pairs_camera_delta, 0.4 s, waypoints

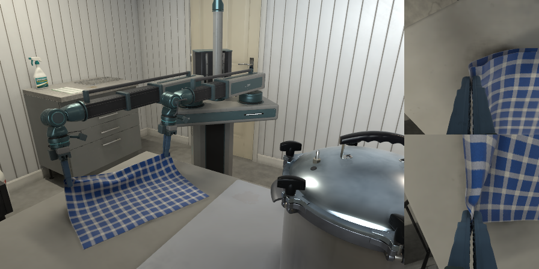R -475 174 1022, 12 97 22, 61 10 -78, 3. L -160 84 1256, -12 95 29, 62 30 -72, 2. Camera 597, -1 -94 -35

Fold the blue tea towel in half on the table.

R: position x=+0 y=+4 z=+2 rotation rx=+0.2 ry=+0.0 rz=+0.1 grip=+3 | L: position x=+0 y=+4 z=+2 rotation rx=+0.0 ry=-0.1 rz=+0.4 grip=-1
